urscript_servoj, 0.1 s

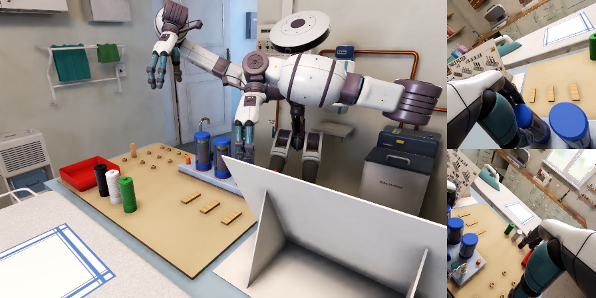R joints 44 112 22 122 102 -72 40, 576 -386 328, 0 0 -100, 100 0 0, 119, tips 21 -13 152, 30 130 154, 6 130 155. L joints 131 25 -79 112 61 -105 93, 713 -48 158, 0 0 -100, -97 -23 0, 47, tips 21 -19 154, 30 -87 154, 6 -85 155. Torso joints 281. Base. Camera 1444 192 479, -85 -36 -38, -38 92 -2
servoj([0.7661, 1.9544, 0.3792, 2.1284, 1.7780, -1.2631, 0.6919]) # right
rq_move(0) # right
set_thumb([0.021, -0.013, 0.152]) # right
set_index([0.030, 0.130, 0.154]) # right
set_middle([0.006, 0.130, 0.155]) # right
servoj([2.2886, 0.4305, -1.3800, 1.9478, 1.0716, -1.8307, 1.6191]) # left
rq_move(155) # left
set_thumb([0.021, -0.019, 0.154]) # left
set_index([0.030, -0.087, 0.154]) # left
set_middle([0.006, -0.085, 0.155]) # left
set_torso([0.281])
set_base([0.000, 0.000, 0.0000])

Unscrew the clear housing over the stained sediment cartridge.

servoj([0.7665, 1.9529, 0.3784, 2.1288, 1.7767, -1.2627, 0.6919]) # right
servoj([2.3527, 0.4125, -1.4493, 1.9271, 1.1235, -1.8432, 1.7385]) # left
rq_move(187) # left
set_thumb([0.025, -0.057, 0.144]) # left
set_index([0.029, -0.063, 0.147]) # left
set_middle([0.007, -0.071, 0.150]) # left
